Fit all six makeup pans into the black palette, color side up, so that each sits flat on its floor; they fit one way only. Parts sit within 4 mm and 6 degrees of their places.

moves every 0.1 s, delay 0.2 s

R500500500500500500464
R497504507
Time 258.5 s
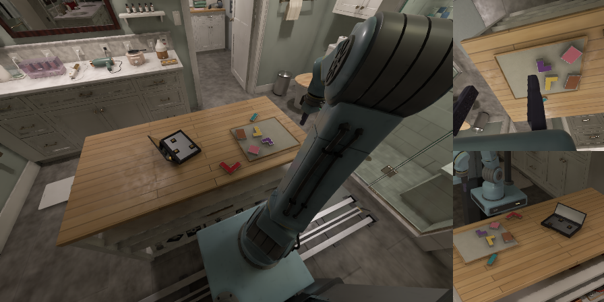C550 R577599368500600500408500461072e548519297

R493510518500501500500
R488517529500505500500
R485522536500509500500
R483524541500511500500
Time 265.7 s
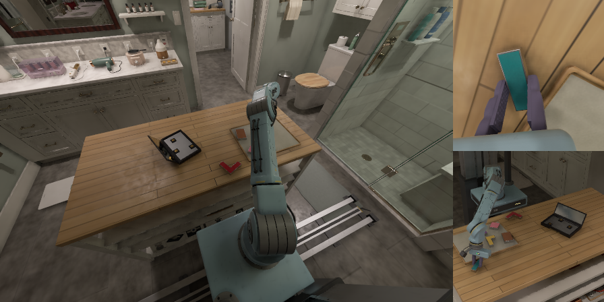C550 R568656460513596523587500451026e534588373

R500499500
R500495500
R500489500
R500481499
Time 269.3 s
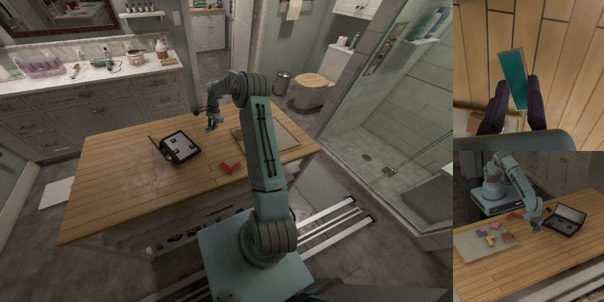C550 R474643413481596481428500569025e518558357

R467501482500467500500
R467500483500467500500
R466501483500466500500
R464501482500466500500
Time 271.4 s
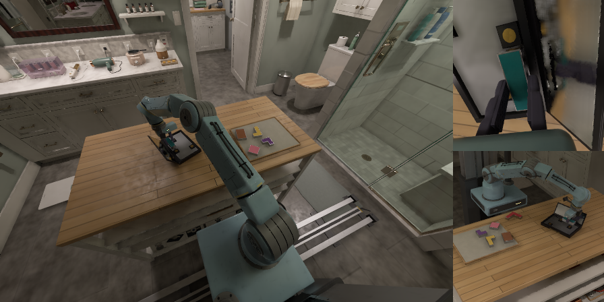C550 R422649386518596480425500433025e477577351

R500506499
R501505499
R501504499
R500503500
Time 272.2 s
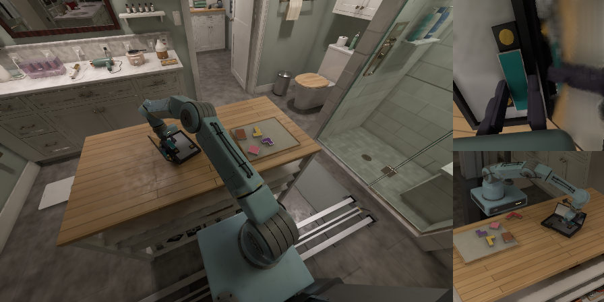C550 R422652385517596480425500434025e477578351

hold
hold
R500498500
R499494499
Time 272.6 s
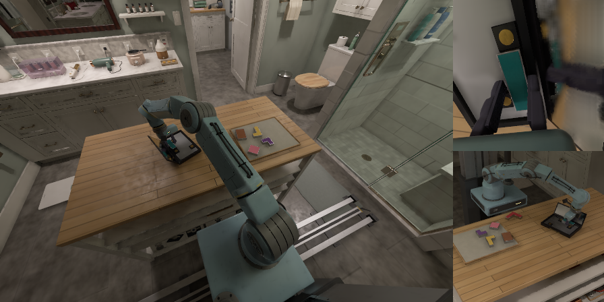C550 R422652385518596480425500434030e477578351

R505487500
R517481504501500500500
R531480509502503501500
R543485511502506502500
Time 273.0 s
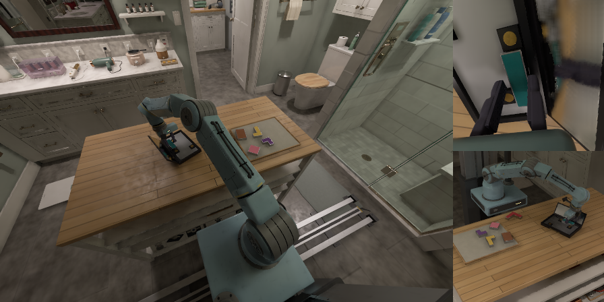C550 R423650385518596480425500434030e478576351

R549491512502508502540
R552495512503509503540
R552498513504511503540e544476501
R553500513505512503500e542480500
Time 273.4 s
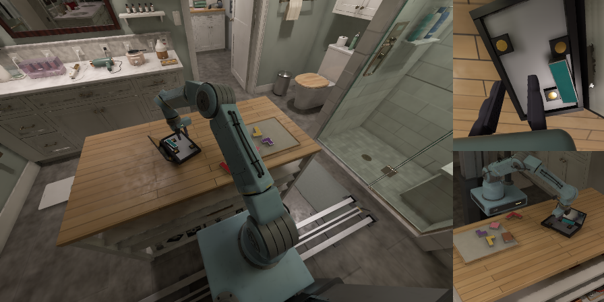C550 R443643390513597482419500441036e492563352

R553501514505512502500e539482498
R552501514505512502500
R553502515505512502500
R554503515505512502500
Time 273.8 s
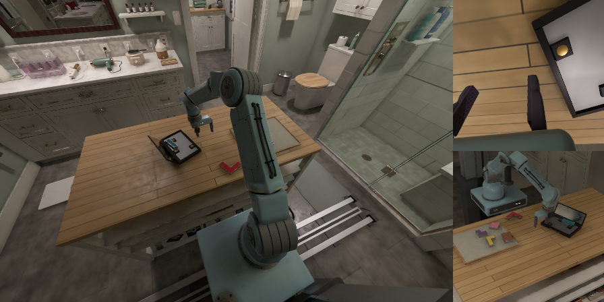C550 R463643396507599487411500454072e511554352

R554502514505512502500
R553502513505511501500
R552503514505510501500
R550505514504509501500
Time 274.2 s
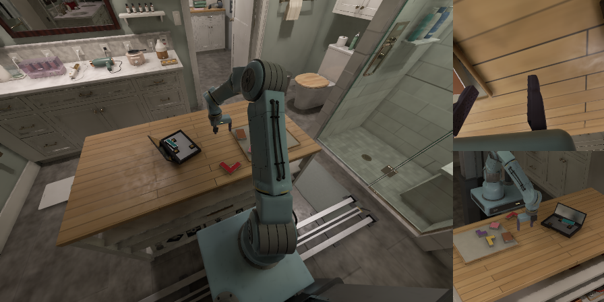C550 R489644403501600494404499473072e525548350

R543506511503506500500
R533507508502503500500e519503502
R522506506501502500500
R512504503
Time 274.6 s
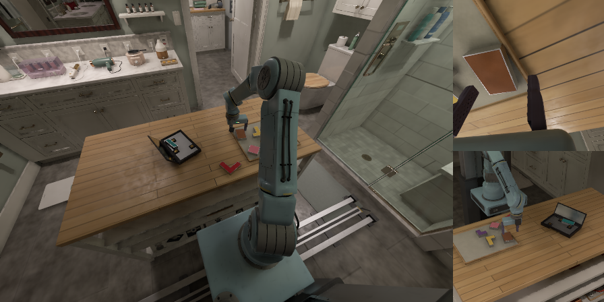C550 R509646408500600500401500484072e535547348

R503501501
hold
hold
R500504500500499499500
R500509499
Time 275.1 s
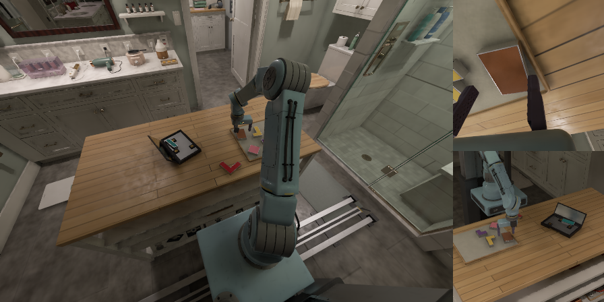C550 R514648409500600500401500485072e539548349

R500512499
R500512499
R501510500
R501506500499500500487
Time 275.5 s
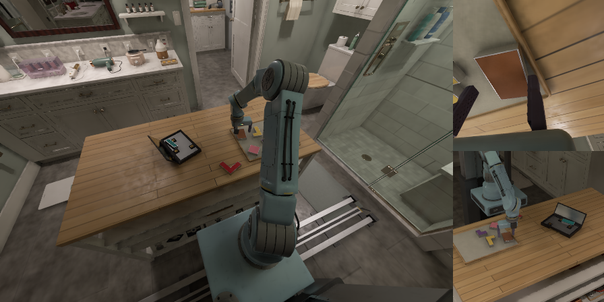C550 R514651409500600500401500484072e539549350

R502503500
R502501500500500500500
hold
hold
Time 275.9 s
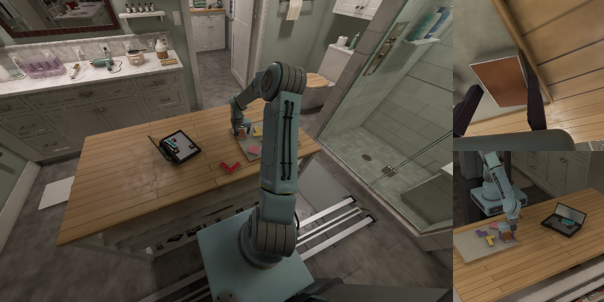C550 R514654409500600499401500484064e539551352

R500501500500500500460
R500500500500500500460
R500500500500500500460
R500500500500500500490
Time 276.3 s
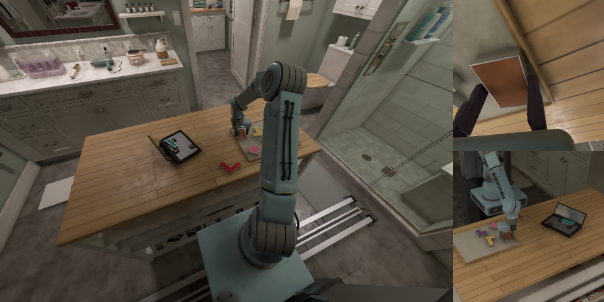C550 R515654409500600500401500484057e539550352

R500499500500500500490
R500495500500500500490
R500490500
R500482500
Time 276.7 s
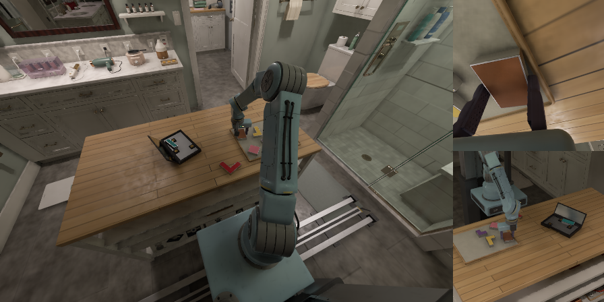C550 R515654409500600500401500484052e539550352

R500477500
R500484499
R499494500
hold
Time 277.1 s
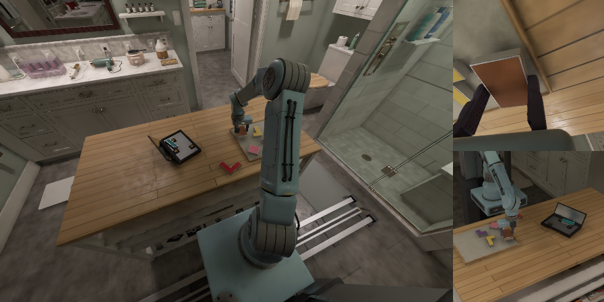C550 R515647409500600500401500484052e539547349

R500500500
R498500499
R488499497500501500500
R474498495500504500500
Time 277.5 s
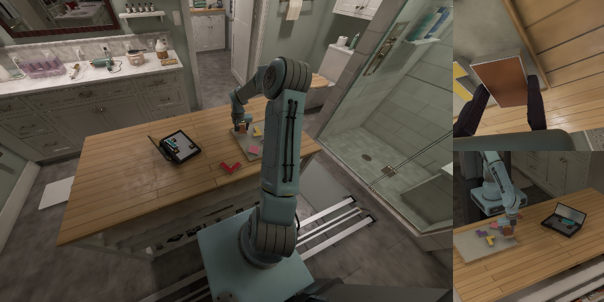C550 R515645409500600500401500484052e539546348

R461498493500510500500
R454498492500515500500
R450497492500519500500e470501499
R449497492500521500500e469502499
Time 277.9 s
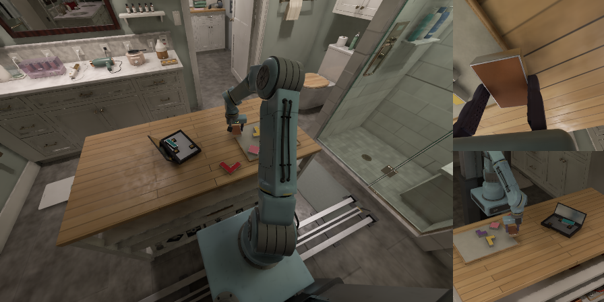C550 R507645407500600500401500489052e533546348

R449498491500523500500e466502498
R448499491500524500500
R447499490500525500500
R448498490500525500500
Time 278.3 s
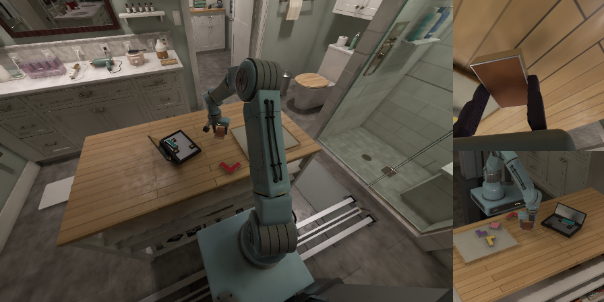C550 R482644403500600500403500523052e519546347

R449498490500523500500
R450500491500521500500
R452503492500518500500
R457504492501515500500
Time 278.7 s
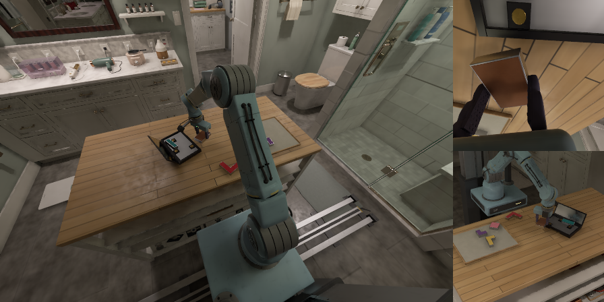C550 R460643399500600500418500557052e502549345

R467505493501509501500
R476506495500504501500e487510501
R487505498e494508503
R494503500e497504502
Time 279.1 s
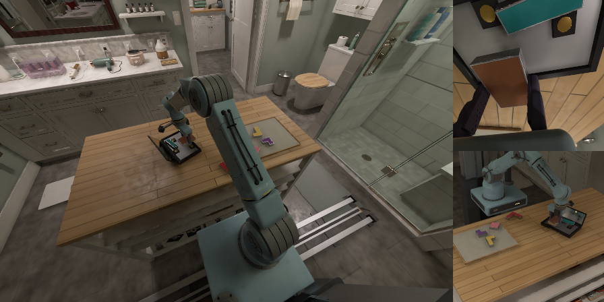C550 R441645395500600500432500574052e489554342

Re499501501
R500500500
hold
hold
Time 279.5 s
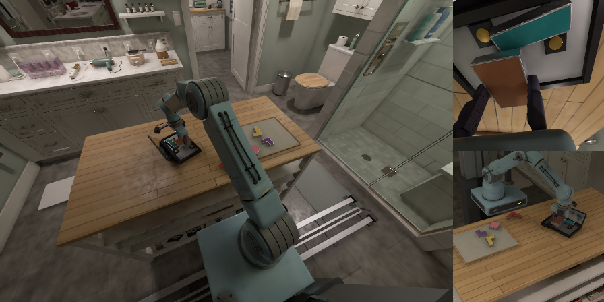C550 R437646394500600500433500574052e487556343

R500501500500500499500
R499502499
R499504499
R500506500
R500507500
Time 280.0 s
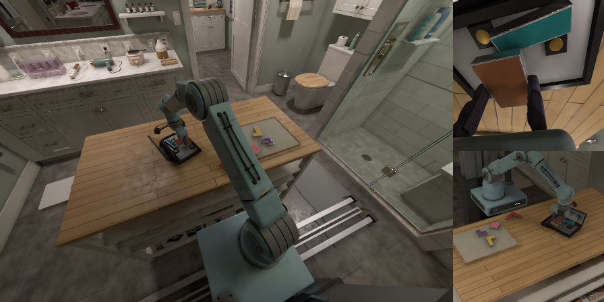C550 R437647394500600500433500574052e487557343

R499509499
R499510499
R499510499
R500509499
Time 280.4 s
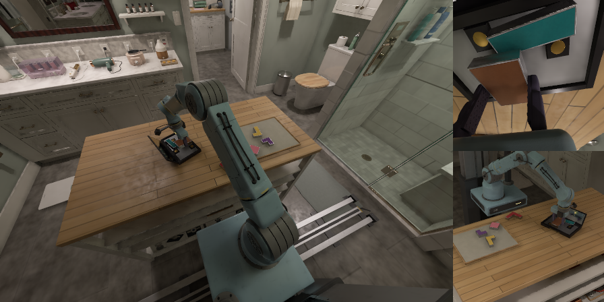C550 R437649394500600499433501574053e486558344

R500508499
R500509499
hold
hold
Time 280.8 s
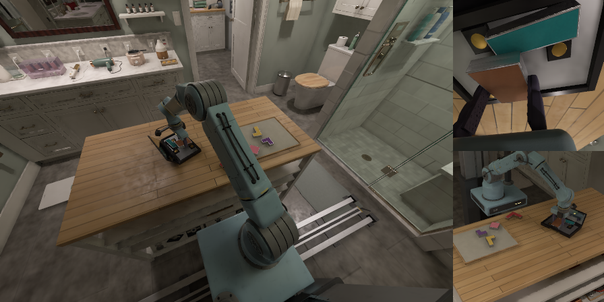C550 R437650394500600499433501574052e486558344

R500505499
R500500499
R500493499
R500486499
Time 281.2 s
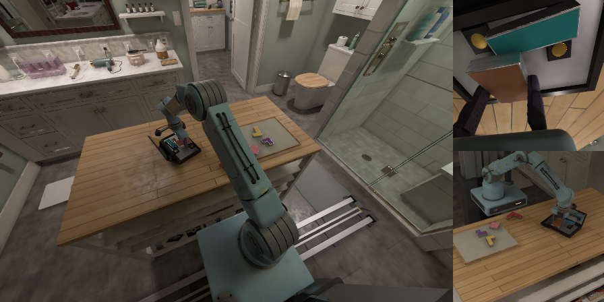C550 R437650394500600499433501574052e486558344

R500488499
R500496500
hold
hold
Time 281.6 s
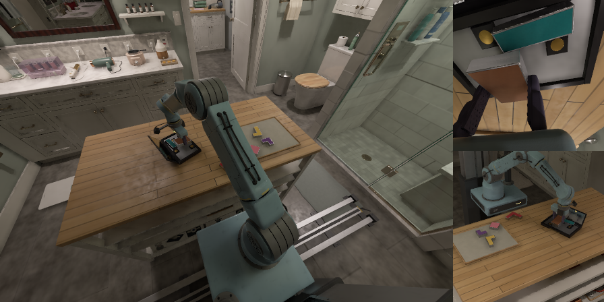C550 R437646394500600500433500574052e487556343

R513495503500499500500
R527492506501497499500
R540491508502491498500
R548494509503484497500
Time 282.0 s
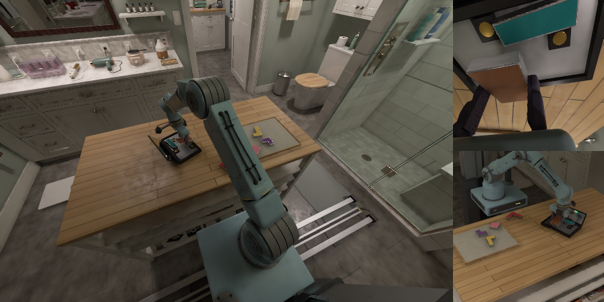C550 R441645395501600500432500573052e488555343

R553498510503480497500e533485502
R554502510504478497500e534487502
R553505510505476497500e532488501
R553505510506475497500e532489500
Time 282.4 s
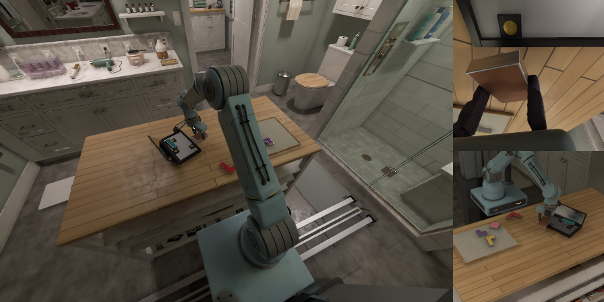C550 R459643398503600504418500558052e500548343

R553505510506475497500
R553506509505475498500
R553506510505476499500
R552506510505479500500
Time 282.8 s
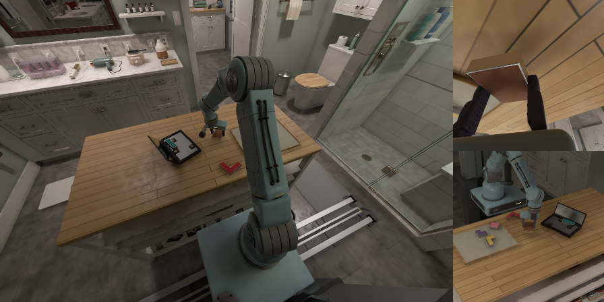C550 R485646403504599515402501519052e515543343

R547507509505483500500
R542508508504487500500
R531509506502492500500
R522509504
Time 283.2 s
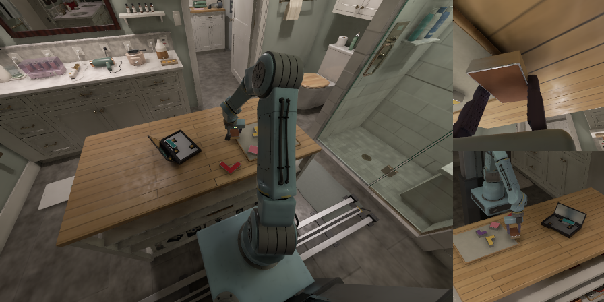C550 R504649407499597522400500491052e531542343

R511509502
R504508501
R500506500
R500504500
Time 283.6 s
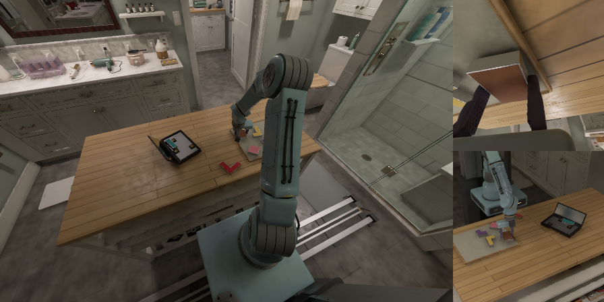C550 R515653409497597524401500484052e538544345

hold
R500501500
hold
hold
R500501500500500500514
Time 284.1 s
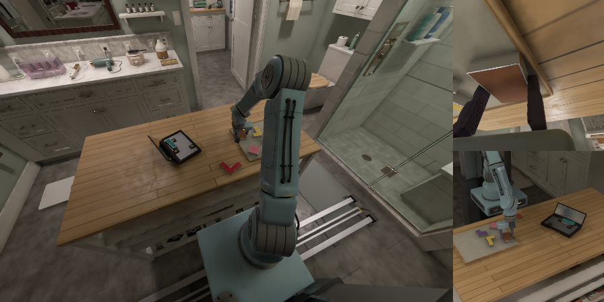C550 R515654409497597524401501484052e537545346

R500501500500500500505
hold
hold
R499497500
R499493500
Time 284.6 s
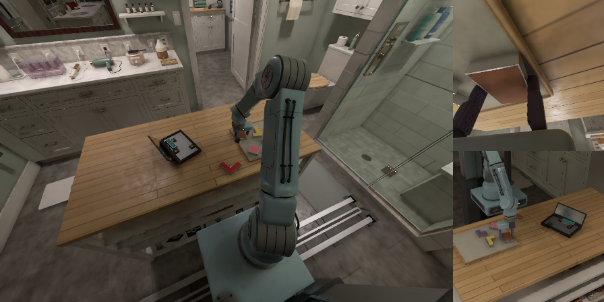C550 R515654409497597524401501484057e537545346

R499488500498500500500
R499483500494500499500
R500480499491500499500
R500480498488500499500
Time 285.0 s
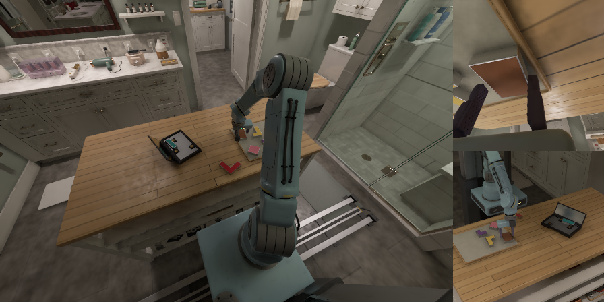C550 R514651409497598521401501484057e538544345

R500483499487500499514e506505504
R499486500489500499500e504506505
R499491500493500499500e501504504
R499498501
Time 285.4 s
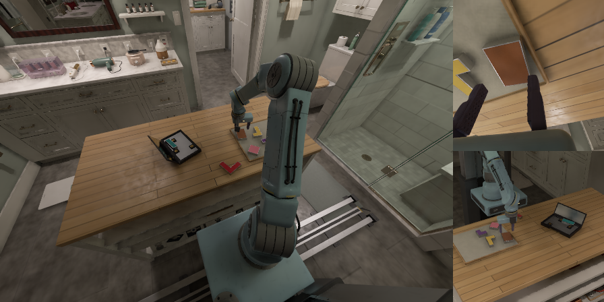C550 R514642409499600504401500485061e540544345

R499502501
R499502500
hold
hold
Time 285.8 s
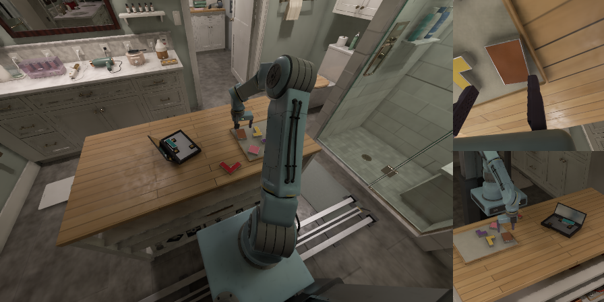C550 R514641409500600500401500485071e541545346

hold
R501508500
R501516501
R501520501
R500520500
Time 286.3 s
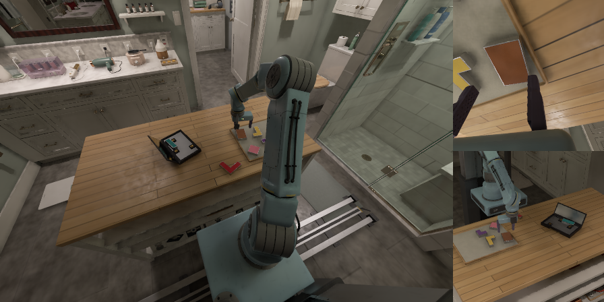C550 R514643409500600500401500485071e541546347

R500516500
R500513500
R501509500
R502506501500500500487
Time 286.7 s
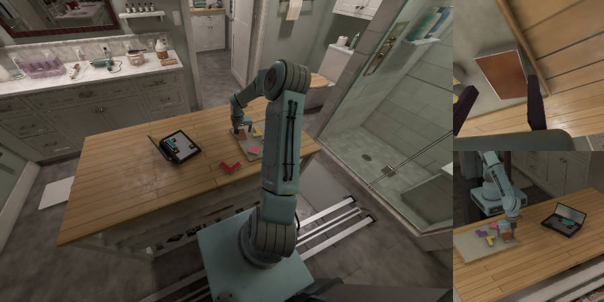C550 R514651409500600500401500484071e540549350

R502503501
R502501500
hold
R501500500500500500460
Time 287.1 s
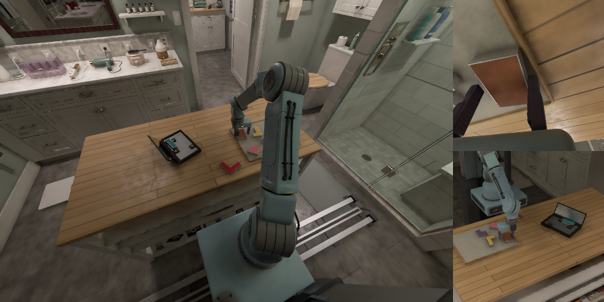C550 R515654409500600500401500484059e540551352

R500500500500500500460
R500500500500500500460
R500500500500500500490
R500498500500500500490
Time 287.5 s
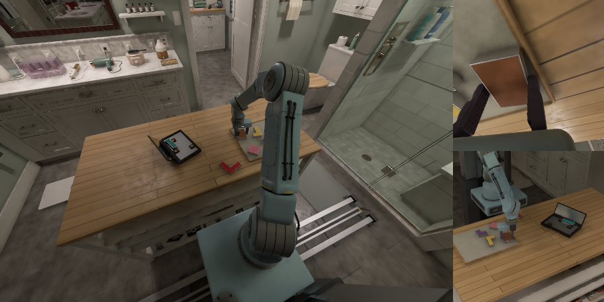C550 R515654409500600500401500484053e541551352

R500493500500500500490
R500485500
R500477500
R499479500
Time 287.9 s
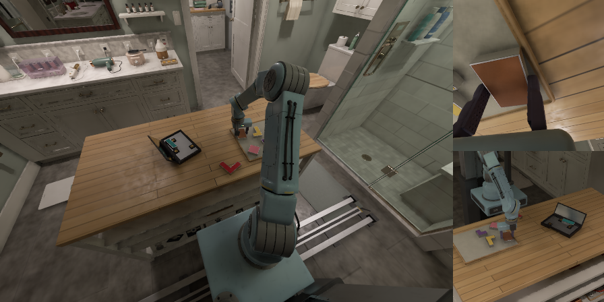C550 R515653409500600500401500484052e541550351

R499490500
R500498500
hold
hold
